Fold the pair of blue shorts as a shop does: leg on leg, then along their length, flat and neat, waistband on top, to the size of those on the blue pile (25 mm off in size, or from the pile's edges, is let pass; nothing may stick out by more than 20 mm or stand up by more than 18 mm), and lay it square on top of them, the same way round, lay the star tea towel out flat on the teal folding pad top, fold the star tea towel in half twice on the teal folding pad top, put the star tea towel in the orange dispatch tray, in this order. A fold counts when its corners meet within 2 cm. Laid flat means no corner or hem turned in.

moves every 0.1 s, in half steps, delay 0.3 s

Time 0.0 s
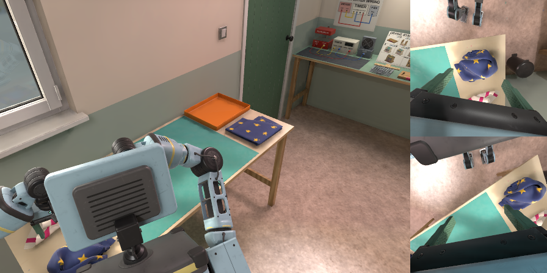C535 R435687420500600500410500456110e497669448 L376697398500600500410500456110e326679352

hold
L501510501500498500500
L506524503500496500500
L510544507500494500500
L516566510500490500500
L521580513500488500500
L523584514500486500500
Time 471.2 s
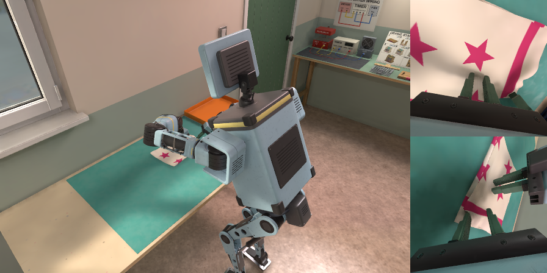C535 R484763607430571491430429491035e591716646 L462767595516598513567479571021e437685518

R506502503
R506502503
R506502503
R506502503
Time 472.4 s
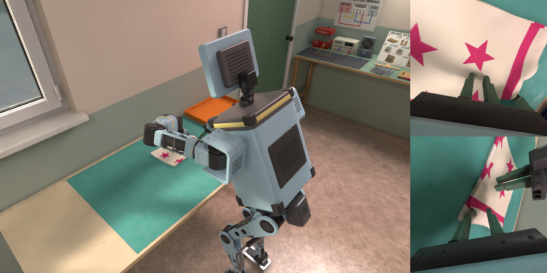C535 R488764609430570491430429491035e596715646 L462767595516598513567479571021e437685518

R507504504
hold
R503502503
hold
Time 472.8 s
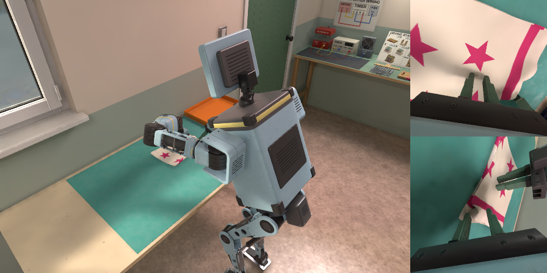C535 R489764609429570491430429491035e597715646 L462767595516598513567479571021e437685518

R501504501
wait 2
R500498500
R500496500
R500490500
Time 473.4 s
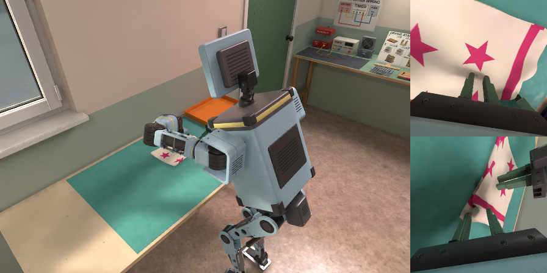C535 R490764609430570491430429492035e598715646 L462767595516598513567479571021e437685518

R503484500
R506482500
R504482501500500500506
R501480501500500497500
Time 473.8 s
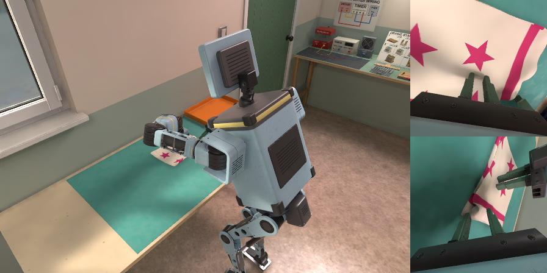C535 R490763609430571491430429492036e598714646 L462767595516598513567479571021e437685518

R503480500500500494508
R504482499500500494500
R504484499500500494503
R503486500501500496500
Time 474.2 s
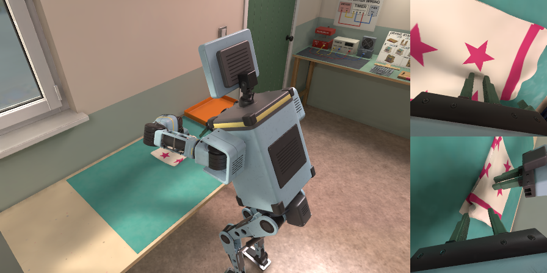C535 R491759609430571492429430492042e598712647 L462767595516598513567479571021e437685518

R501490499501500496500
hold
hold
hold
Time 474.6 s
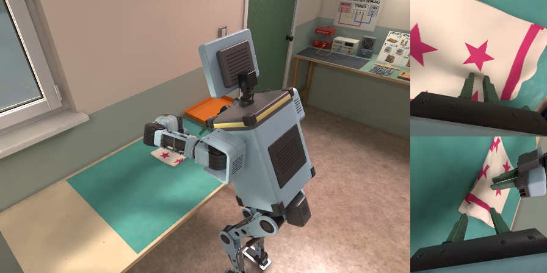C535 R492755609433574492426433491050e597710648 L462767595516598513567479571021e437685518

hold
R500502500501496499497
R500502500504490496496
R501500499508482491500
R503502497510476487500
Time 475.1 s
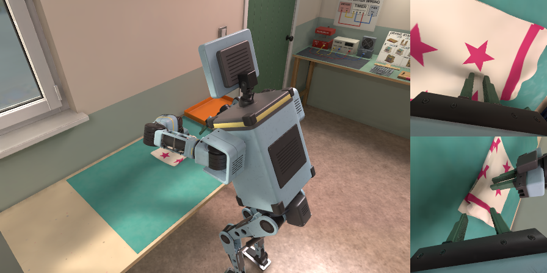C535 R492755609434575492426434491050e597709648 L462767595516598513567479571021e437685518

R503504497511474486500
R501502496511474486500
R503504497511474486496
R504504499511474486500
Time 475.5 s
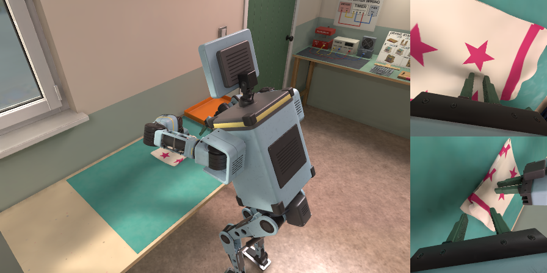C535 R492755608441580488424440476050e595706649 L462767595516598513567479571021e437685518

R504504499511474486496
R504502499511474486500e472476503
R504502496511472486496
R504502496513474484500
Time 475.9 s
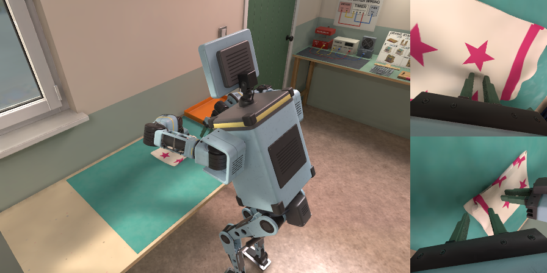C535 R493756608452586485425451456038e589703650 L462767595516598513567479571021e437685518

R503502497513474484496
R497502500513474487500
R496504499511474486496
R496504499511474486500
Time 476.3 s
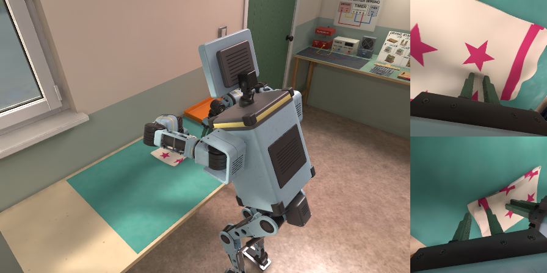C535 R494756607465592485431463438030e583699650 L462767595516598513567479571021e437685518

R496504499511474486496
R496506499513472487500
R494506500513474487496
R496506501511474486500
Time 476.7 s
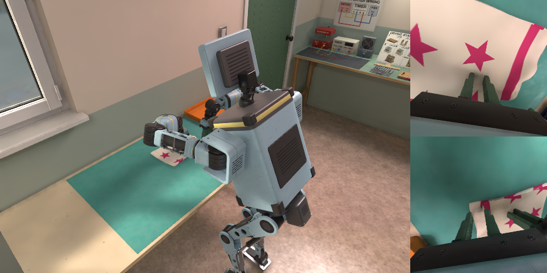C535 R493757607477596487442476423022e575696649 L462768595516598513567479571021e437685518

R496504501511474486496
R497504500511474486500
R497504500511474486496
R497506500513476487500
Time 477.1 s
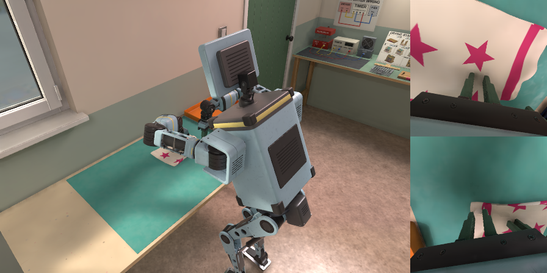C535 R493758607489599492457488411014e567694647 L462767595516598513567479571021e437685518

R496516501507486493497
R497526503503494497500
R500524503500500500497
R500514500
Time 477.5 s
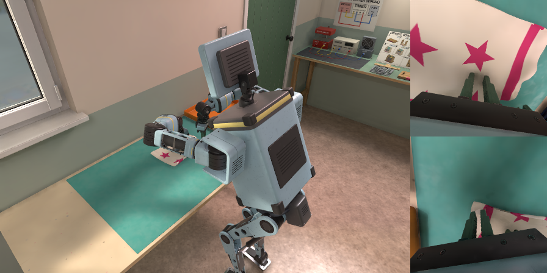C535 R492759607499600500473500404005e560692644 L462767595516598513567479571021e437685518

R500508500500500500500
hold
hold
hold
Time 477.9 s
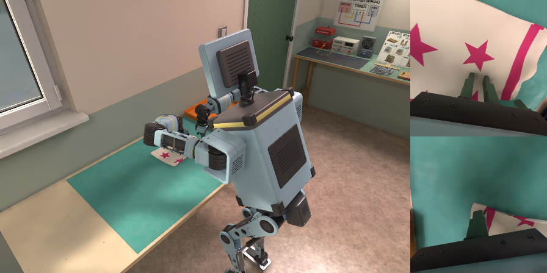C535 R492763607500600500474500404000e559694643 L462767595516598513567479571021e437685518

R500502500
R499504499
R499508496
R497512494
R499512496
R499510499
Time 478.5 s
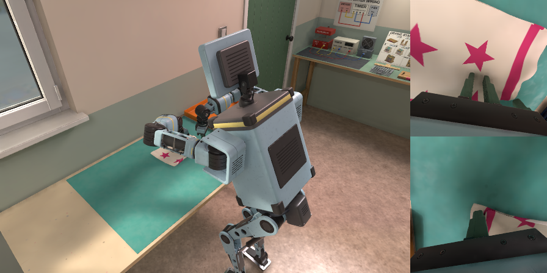C535 R492764607500600500474500403000e558695643 L462767595516598513567479571021e437685518

R499510499
R499510499
R500508500
R500506500
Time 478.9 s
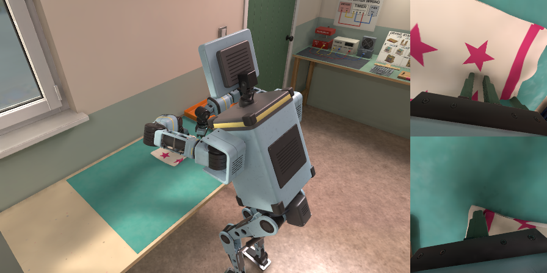C535 R492766606500600500474500403000e558696643 L462767595516598513567479571021e437685518

hold
R500502500
hold
hold
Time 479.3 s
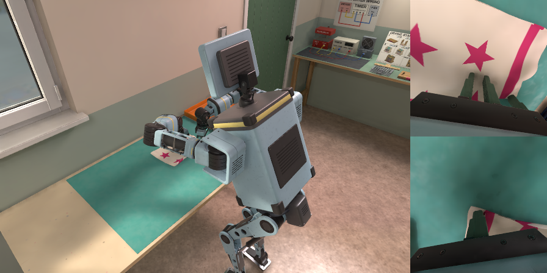C535 R491768606500600500474500403000e558697642 L462767595516598513567479571021e437685518

R500502500 L500506500
R500506500 L501508501
R500512500
R500514500 L501510501
R501514501
L501512501
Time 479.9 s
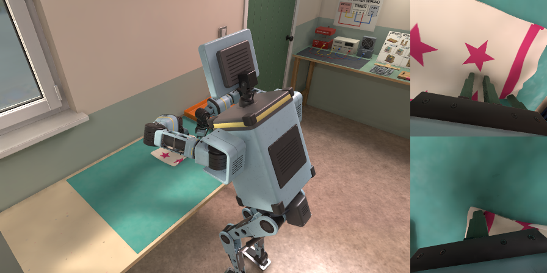C535 R491768606499600500474500403000e558697642 L462768595516598513567479572021e437685518

hold
hold
R501512501
hold
L501510501
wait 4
L501512501
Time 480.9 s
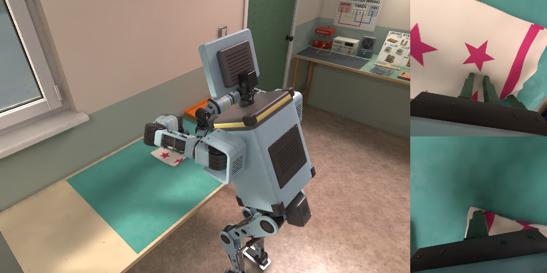C535 R491768606499600500474500403000e558698642 L462768595516598513567480572021e437685518

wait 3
R504512501
R507512504
R509514506
R510514504 L501510501
R511514506
R513514507
R513514507 L501512501
